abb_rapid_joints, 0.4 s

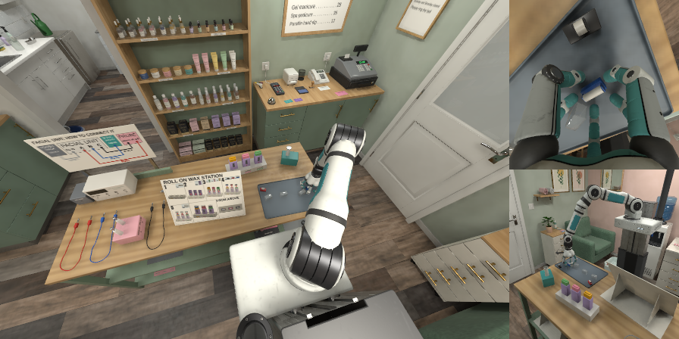R joints 38 68 86 0 25 145, 498 -337 25, 0 0 -100, -100 6 0, 56, tips 0 -36 146, 35 -11 147, 21 29 147, -21 29 147, -35 -12 147. Torso joints 925. Base. Head -14 53. Camera 15 166 1003, 59 -15 -80, -25 -97 0
MoveAbsJ [37.7,68.3,86.2,0.4,25.5,145.4], vmax, fine, tool0;
g_MoveTo 56.0;
Set_thumb [0.0,-35.9,146.3];
Set_index [34.8,-11.2,146.6];
Set_middle [21.2,29.3,146.6];
Set_ring [-20.9,29.2,146.6];
Set_little [-34.8,-11.6,146.6];
Set_torso [924.8];
Set_base [0.0,0.0,0.0];
Set_head [-14.3,52.7];

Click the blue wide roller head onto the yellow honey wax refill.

MoveAbsJ [37.7,69.0,85.7,0.4,25.3,145.4], vmax, fine, tool0;
g_MoveTo 56.2;
Set_thumb [0.0,-36.2,146.7];
Set_index [35.5,-11.1,146.7];
Set_middle [21.2,29.1,146.6];
Set_ring [-20.7,29.2,146.6];
Set_little [-34.6,-11.6,146.7];
Set_base [-0.2,0.2,0.0];
